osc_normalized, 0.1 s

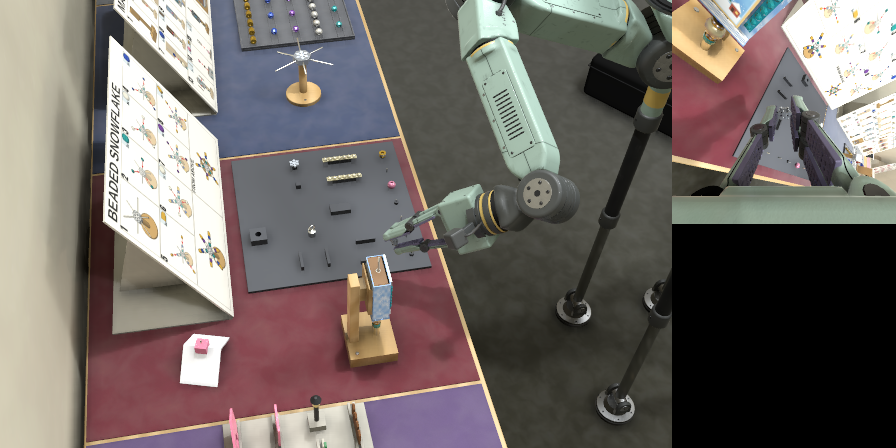R 737 248 112, 73 -33 -59, 32 -60 73, 17. Base. Camera 980 1059 1110, -11 -65 -75, -98 17 0

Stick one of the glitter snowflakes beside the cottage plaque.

[-0.021, 0.065, 0.010, -0.069, -0.061, 0.071, 0.77, 0.000, 0.000, 0.000]
